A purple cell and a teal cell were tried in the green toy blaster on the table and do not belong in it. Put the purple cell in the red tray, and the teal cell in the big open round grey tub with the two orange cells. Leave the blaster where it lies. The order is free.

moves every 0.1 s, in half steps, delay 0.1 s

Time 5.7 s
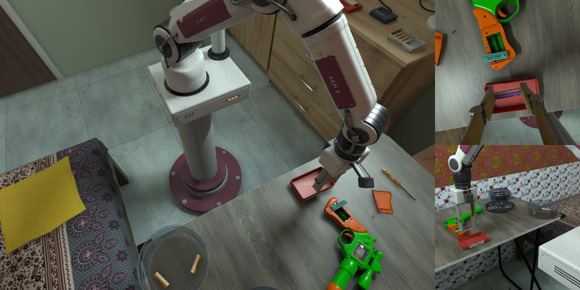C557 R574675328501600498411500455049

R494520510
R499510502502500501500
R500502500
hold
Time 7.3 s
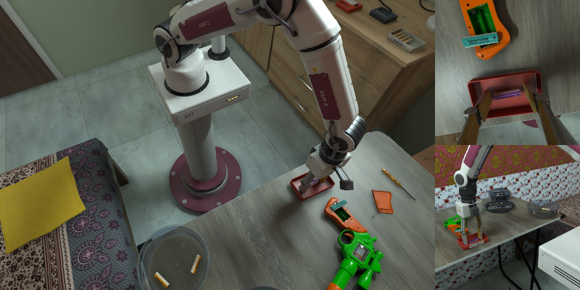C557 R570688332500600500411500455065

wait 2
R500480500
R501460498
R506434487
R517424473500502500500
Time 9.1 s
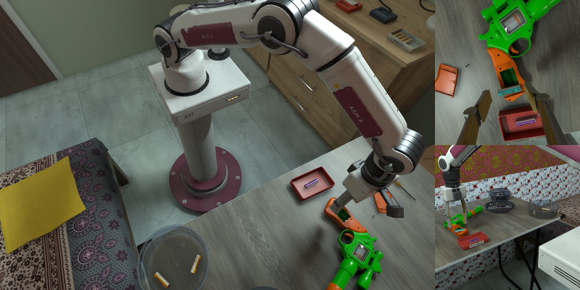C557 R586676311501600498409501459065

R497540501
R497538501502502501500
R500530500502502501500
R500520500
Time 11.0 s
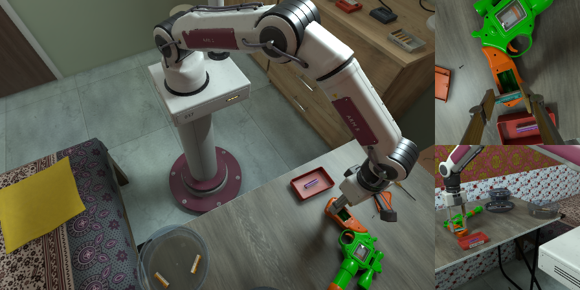C557 R586681311500600500408500460050

R499462497498500496500
R499476497
hold
hold
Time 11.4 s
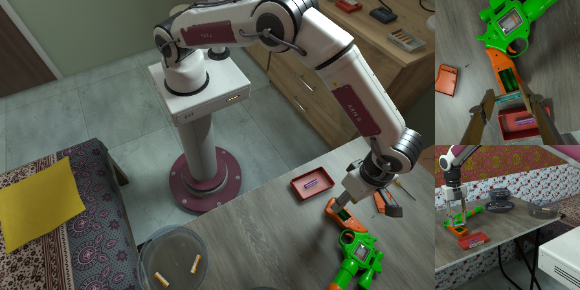C557 R586675310502600498408501460050

R500500500
hold
R498498499
R485498498
R467494493
R437490487
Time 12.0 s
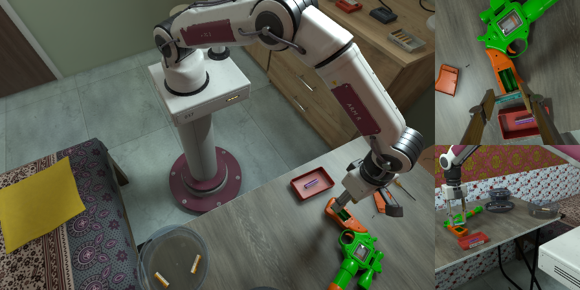C557 R585674310503600498408501460050

R412484478
R392482470
R380482465501500503500
R376482465
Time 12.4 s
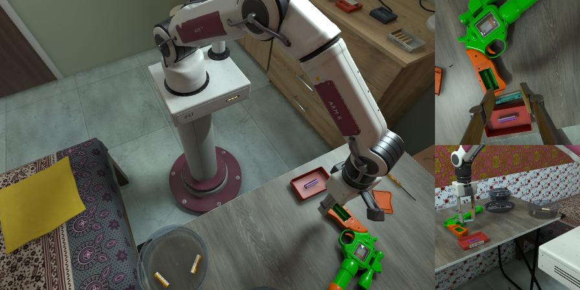C557 R572672307503600498408502460050

R372480467
R374484471
R377486470501500503500
R377488470
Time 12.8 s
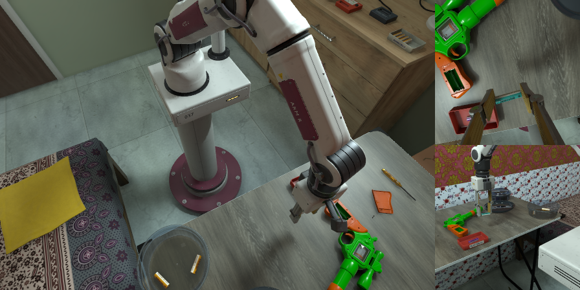C557 R550669301503600498408502460050

R374486471
R372490471501500503500
R372496471
R373500470
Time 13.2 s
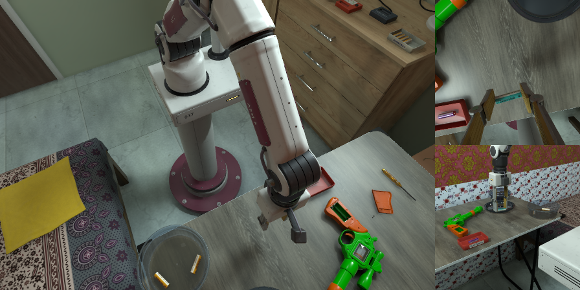C557 R528667296502600498409501460050

R375500469502500501500
R377498470
R378498473501500503500
R375500473501500503500
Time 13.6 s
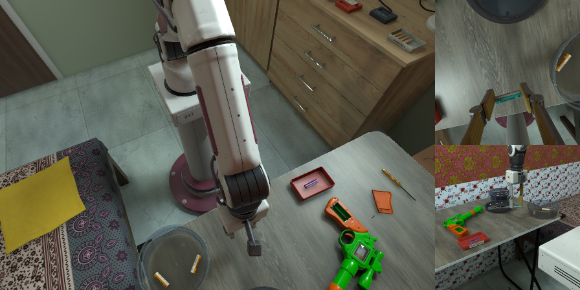C557 R506667291502600499409501459050

R373502470
R372502467501500503500
R376502465
R385506468501500503500
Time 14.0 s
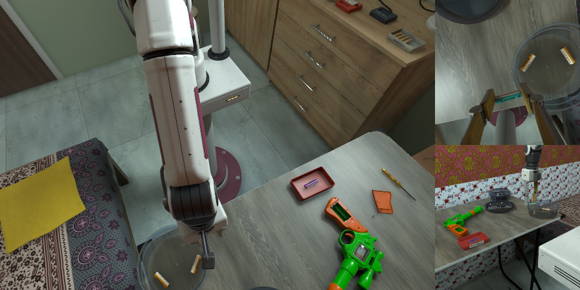C557 R484667286501600500409501459050

R396510475
R421518483
R447518490
R475516494
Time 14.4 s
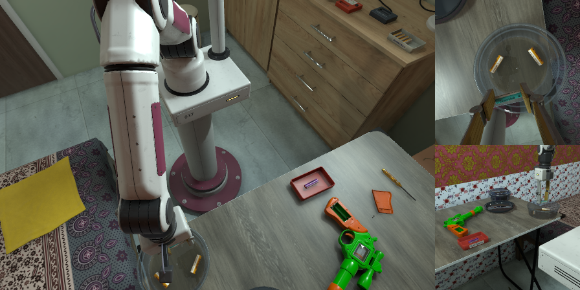C557 R465668281501600500409501459050

hold
hold
hold
hold
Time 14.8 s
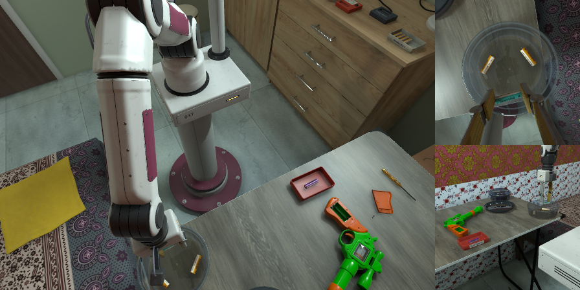C557 R462670280500600500409500459050

hold
R502516501
R502534501
R503562499
R504576498
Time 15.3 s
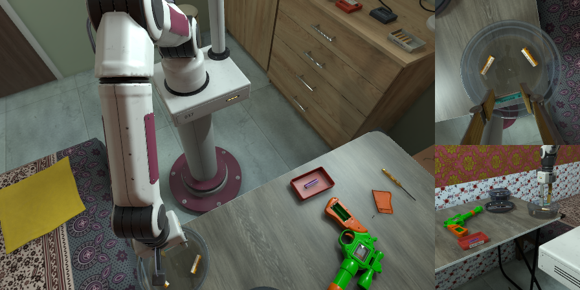C557 R462674280500600500409500459050

R504578498
R500566500
R499544502
R499524502
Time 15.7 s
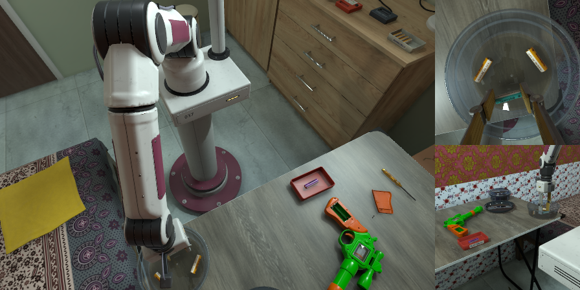C557 R462687280500600500409500459050

hold
hold
R500502500500500500515
hold
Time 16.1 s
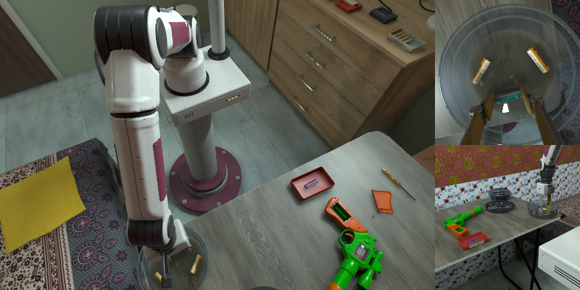C557 R462688280500600500409500459050

hold
hold
R498496499
R500482500
